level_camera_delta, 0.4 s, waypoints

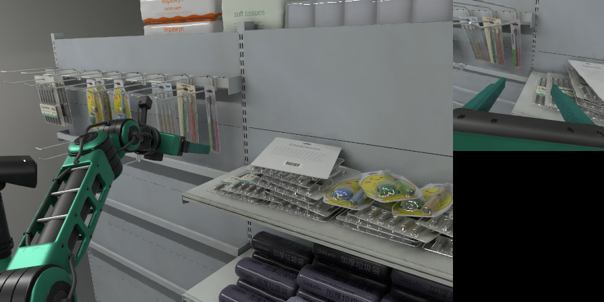R -124 304 1087, 40 34 85, 88 10 -46, 108. Camera 464, -2 29 96, 100 6 0

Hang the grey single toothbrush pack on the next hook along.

R455485537539494479486
